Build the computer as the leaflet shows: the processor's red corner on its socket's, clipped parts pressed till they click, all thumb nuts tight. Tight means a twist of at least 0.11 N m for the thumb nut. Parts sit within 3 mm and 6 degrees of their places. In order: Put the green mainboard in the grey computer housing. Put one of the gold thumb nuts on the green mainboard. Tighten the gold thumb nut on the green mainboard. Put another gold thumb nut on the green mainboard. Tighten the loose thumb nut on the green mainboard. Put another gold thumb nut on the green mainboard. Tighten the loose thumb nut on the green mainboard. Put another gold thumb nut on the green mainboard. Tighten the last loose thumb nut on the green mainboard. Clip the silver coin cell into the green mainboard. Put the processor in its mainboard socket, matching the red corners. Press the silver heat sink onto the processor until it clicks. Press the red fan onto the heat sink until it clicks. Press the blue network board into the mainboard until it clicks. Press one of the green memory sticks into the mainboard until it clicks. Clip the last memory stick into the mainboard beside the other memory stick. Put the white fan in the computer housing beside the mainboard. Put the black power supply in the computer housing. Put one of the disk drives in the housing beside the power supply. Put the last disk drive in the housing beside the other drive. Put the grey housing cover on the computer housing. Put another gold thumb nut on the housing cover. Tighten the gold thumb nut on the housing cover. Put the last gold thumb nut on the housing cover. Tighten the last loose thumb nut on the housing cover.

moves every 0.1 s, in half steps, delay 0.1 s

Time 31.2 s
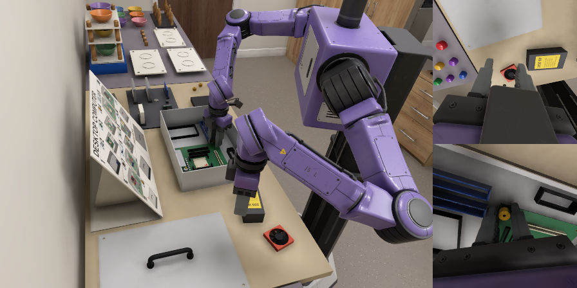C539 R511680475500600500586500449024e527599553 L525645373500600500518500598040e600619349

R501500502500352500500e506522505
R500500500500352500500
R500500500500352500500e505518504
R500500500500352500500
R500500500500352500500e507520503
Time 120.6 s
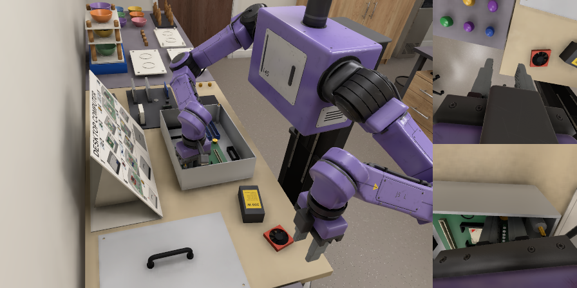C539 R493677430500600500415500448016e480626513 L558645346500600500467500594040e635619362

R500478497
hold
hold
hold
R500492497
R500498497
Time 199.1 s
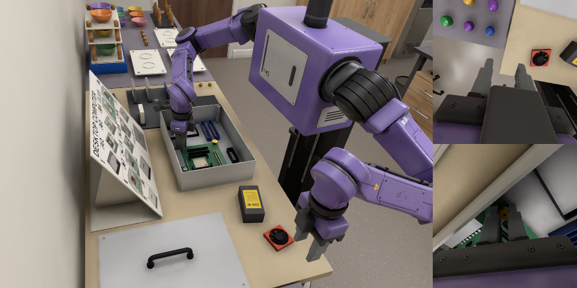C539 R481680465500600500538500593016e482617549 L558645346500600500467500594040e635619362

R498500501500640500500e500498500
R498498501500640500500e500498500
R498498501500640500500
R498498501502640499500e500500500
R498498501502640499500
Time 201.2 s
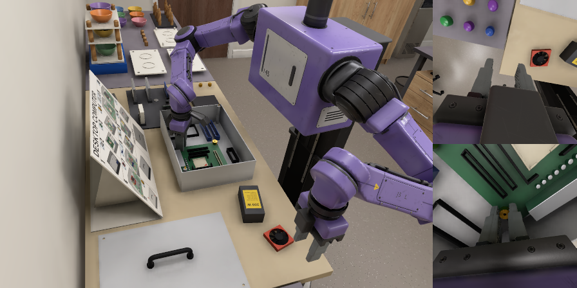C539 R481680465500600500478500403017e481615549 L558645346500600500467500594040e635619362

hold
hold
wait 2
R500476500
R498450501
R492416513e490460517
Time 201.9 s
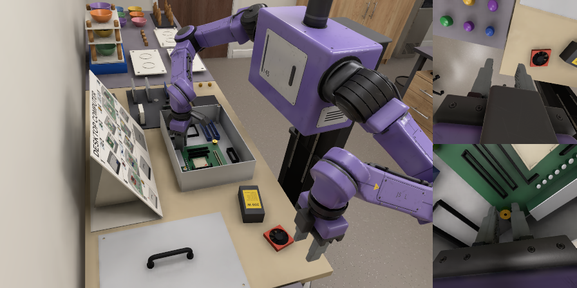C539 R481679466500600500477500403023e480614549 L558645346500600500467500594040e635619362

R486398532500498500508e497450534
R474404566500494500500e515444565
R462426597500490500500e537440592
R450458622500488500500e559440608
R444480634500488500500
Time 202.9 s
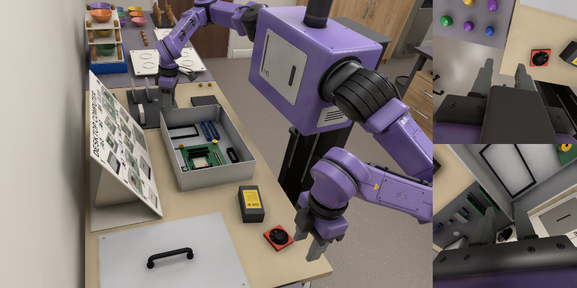C539 R465660504500600500490500401031e501590581 L558645346500600500467500594040e635619362

R443506640500486500500
R444512637500486500500
R444522634500486500500e546466519
R447536628500488500500e527476510
R453552616503490500500
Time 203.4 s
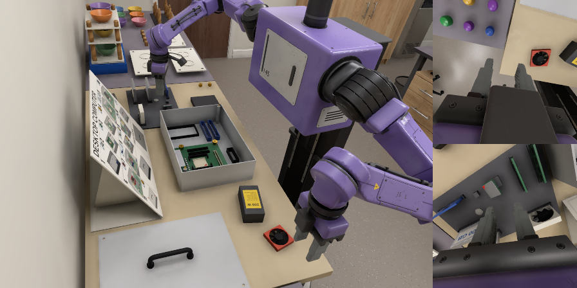C539 R454662532500600499500499400031e512581587 L558645346500600500467500594040e635619362

R466558586
R480558554501496502500
R490540524
hold
hold
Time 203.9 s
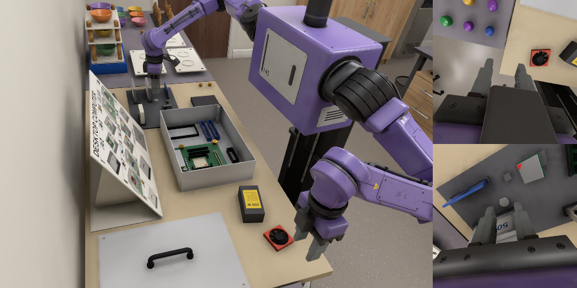C539 R448672546500600500504500400031e512582587 L558645346500600500467500594040e635619362

hold
hold
R498524501
R498546501
R498556501
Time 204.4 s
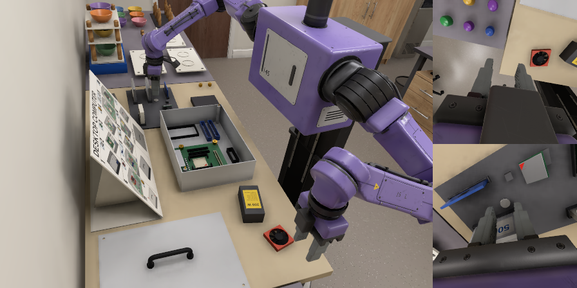C539 R448676546500600500504500400031e511583586 L558645346500600500467500594040e635619362

R497548500
R499536498
R500524500
R500516500
hold
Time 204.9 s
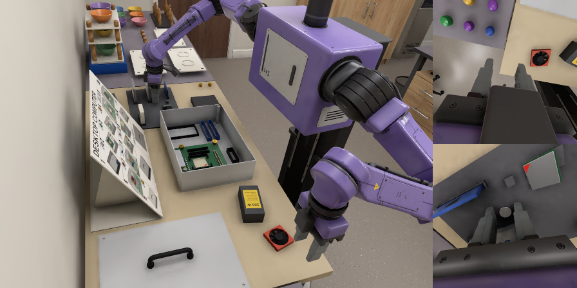C539 R447683546500600500504500400032e508586585 L558645346500600500467500594040e635619362

hold
R500502500
R500500500500500500497
R500498500500500500509
R500498500500500500497
hold
R500498500500500500497
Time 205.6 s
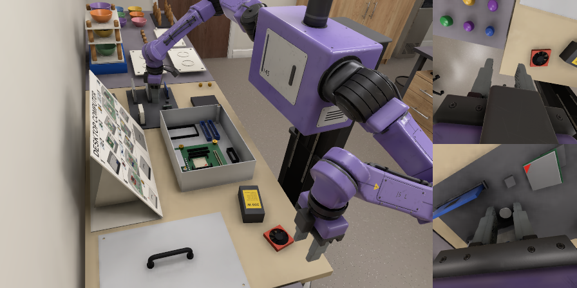C539 R447683546500600500504500400025e509585585 L558645346500600500467500594040e635619362

hold
R500500500500500500497
hold
R500500500500500500497
hold
hold
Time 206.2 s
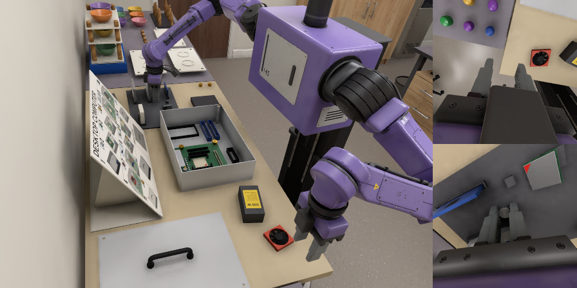C539 R447683546500600500504500400019e509585585 L558645346500600500467500594040e635619362

R499500498500500500496
R500500500500500500509
hold
R500500500
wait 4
R500478500
R500456500
R500440500
R501440502
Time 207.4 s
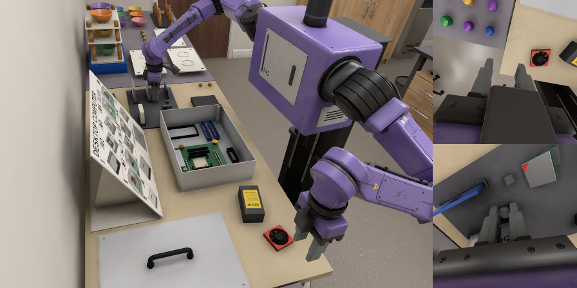C539 R447678546500600500504500400019e510584586 L558645346500600500467500594040e635619362

R502458499
hold
hold
hold
hold
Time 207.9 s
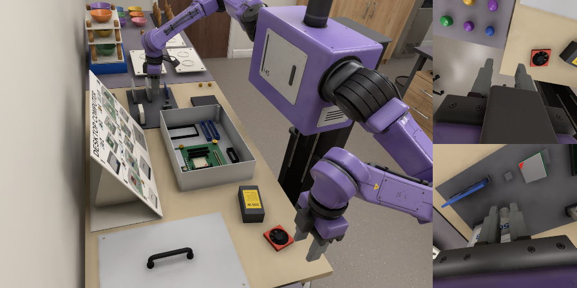C539 R447672546500600500504500400019e512582587 L558645346500600500467500594040e635619362

R505480494500496500500
R510460483500490500500
R525444452500472500500
R541440423500452500500
R556450397500432500500
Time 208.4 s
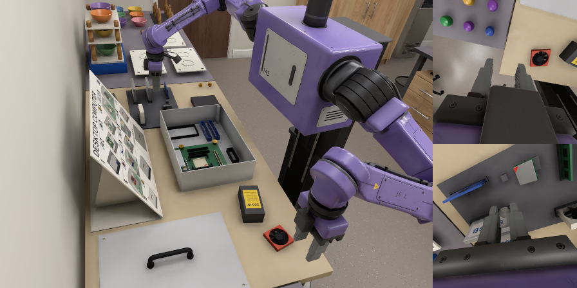C539 R451665540500600500516500401019e514581587 L558645346500600500467500594040e635619362

R564464384502418499500
R565478379500408497500
R565486379500402497500
R564492380499400498500
R565498381499398498500
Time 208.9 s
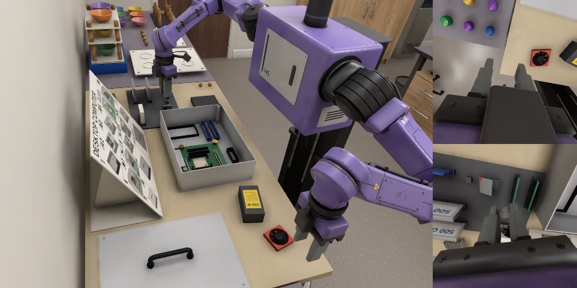C539 R464660516500600501572500430019e507585585 L558645346500600500467500594040e635619362

R566500380499398498500e433548459
R566500380500400500500e428560448
R567500377497402500500e426568435
R568500376497406500500e424572422
R569500374497412500500e421572404
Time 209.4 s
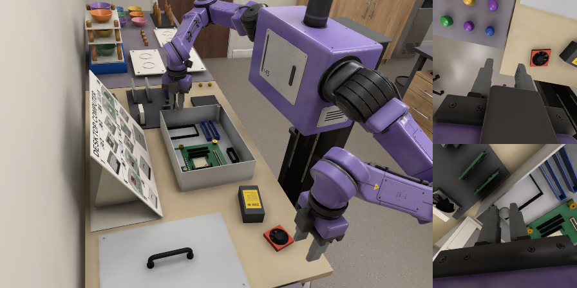C539 R477660492500600500600500493019e493597574 L558645346500600500467500594040e635619362

R571500372500422500500e421572387
R571500372500446500500e424562375
R571500372500468500500e433552363
R569504374e444544358
R569510374e456538354
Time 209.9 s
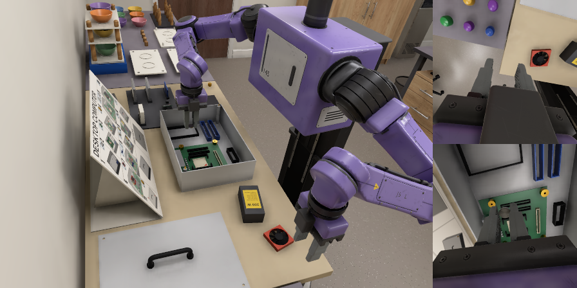C539 R491660466500600501595500530019e478609548 L558645346500600500467500594040e635619362

R570520375e470538353
R567530377e486538357
R562548388e504544373
R553564402e519550397
R538570433e526550434
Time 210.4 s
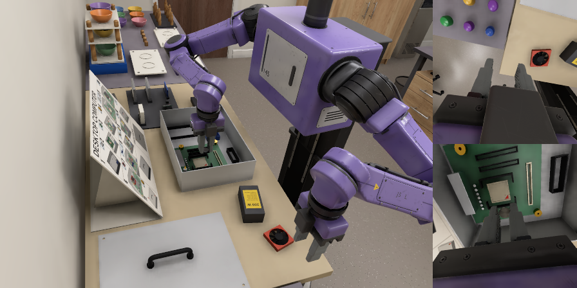C539 R505667442500600501595499531019e475617520 L558645346500600500467500594040e635619362

R523564464e524542468
R509542486
hold
R498508501
hold
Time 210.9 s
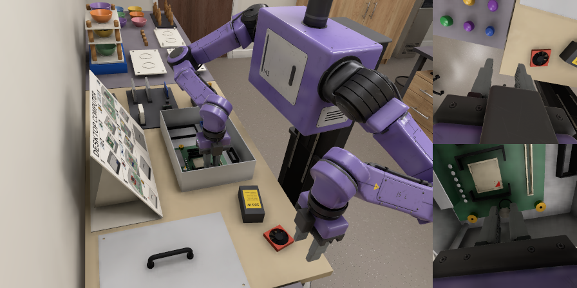C539 R508675437500600500595500531019e478623515 L558645346500600500467500594040e635619362

hold
hold
R501518502
R501534502
R501536502
hold
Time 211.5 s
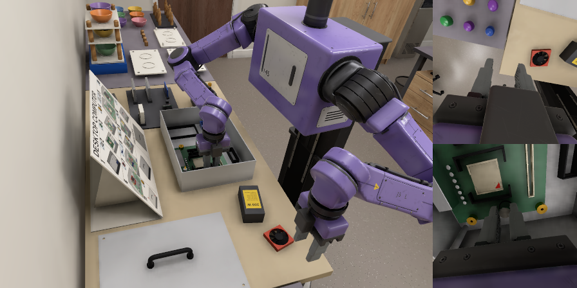C539 R508679437500600500595499531019e479624516 L558645346500600500467500594040e635619362

R500510500
hold
hold
hold
R500500500
hold
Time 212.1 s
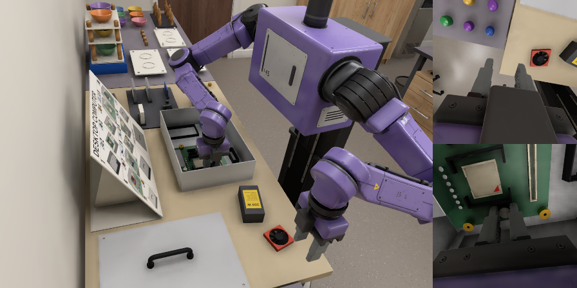C539 R508681437500600500595500531019e479625516 L558645346500600500467500594040e635619362

R501502502e505508504
R501504502
hold
hold
R500502500
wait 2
R500502500500500500515
R500502500500500500508
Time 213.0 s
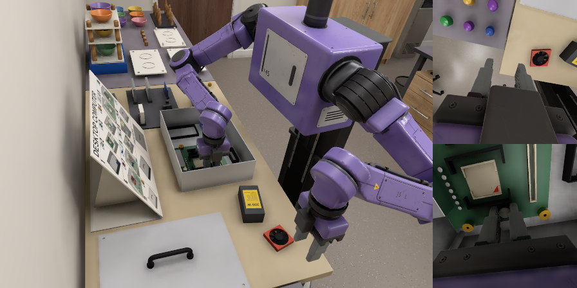C539 R508681437500600500595500531019e480626517 L558645346500600500467500594040e635619362

hold
hold
R500494500
R500486500
R500482500
